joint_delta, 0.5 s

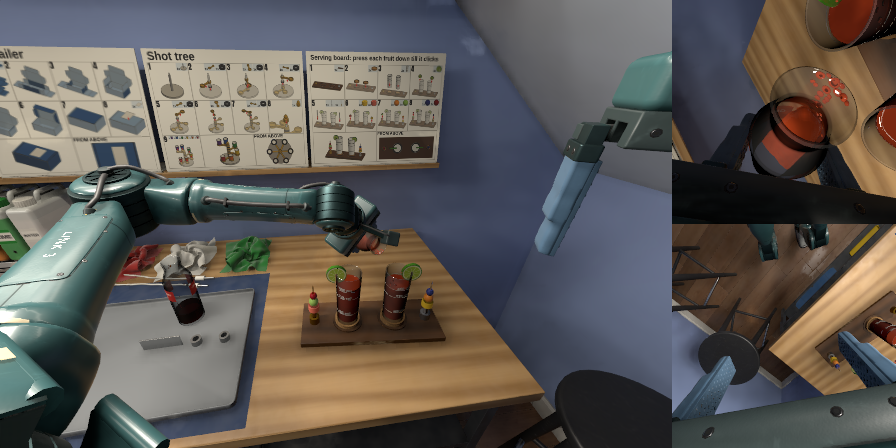R joints 121 29 -72 100 -55 115 -97, 338 -101 406, 0 0 -100, 0 100 0, 110. L joints 101 49 -100 111 50 -67 143, 581 196 209, 75 1 -66, -62 37 -69, 58. Torso joints 435. Base. Head 26 29. Camera 112 40 510, 79 38 -48, 43 -90 0

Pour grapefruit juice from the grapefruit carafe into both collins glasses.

R500500500501500500501500 L555728567601796483407487 B500500500
